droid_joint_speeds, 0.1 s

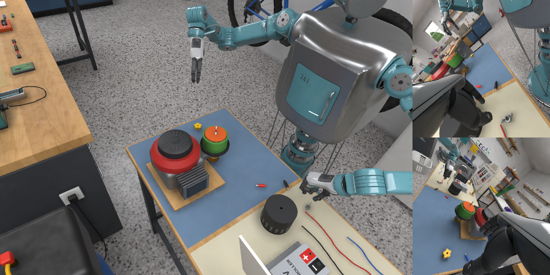R joints 36 54 2 111 86 -92 -23, 454 -323 255, 7 8 -99, 62 78 10, 76, tips 15 1 125, 21 93 126, 4 93 126. L joints 26 68 -31 116 93 -61 -47, 384 269 88, 0 -1 -100, -26 97 -1, 12, tips 15 -27 124, 15 -65 125, 6 -43 74. Torso joints 309. Base. Camera 965 438 846, -42 -55 -72, -82 57 4

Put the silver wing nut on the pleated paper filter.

[-0.01, 0.00, 0.01, 0.00, 0.00, 0.00, -0.01, 0.21, 0.000, 0.000, 0.000, 0.000, 0.000, 0.000, 0.000, 0.000, 0.000, -0.15, -0.09, -0.07, -0.18, -0.07, 0.14, -0.22, 0.87, 0.000, 0.000, 0.000, 0.000, 0.000, 0.000, 0.000, 0.000, 0.000, 0.000, 0.000, 0.000, 0.00]
